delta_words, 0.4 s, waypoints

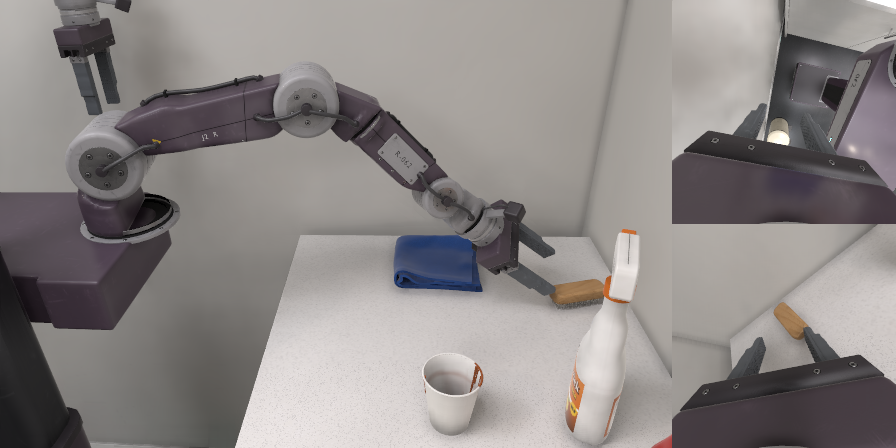R 336 555 784, 76 65 8, -24 40 -89, 67. L -458 286 1012, 0 100 0, -13 0 -99, 59. Camera 1529, -3 49 87, 100 5 0

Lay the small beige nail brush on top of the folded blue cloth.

R right 7 up 6 near 20 tipnear 16 ccw 15 tipright 13 close 2 L right 0
